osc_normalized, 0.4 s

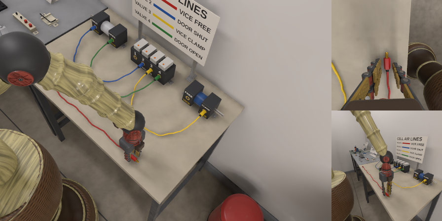R 270 -421 26, 0 1 -100, -92 40 1, 30. Base. Camera -144 -573 1115, 52 6 -85, 28 -95 10

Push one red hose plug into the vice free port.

[-0.002, 0.000, -0.020, -0.011, 0.002, 0.000, 1.00, 0.000, 0.000, 0.000]
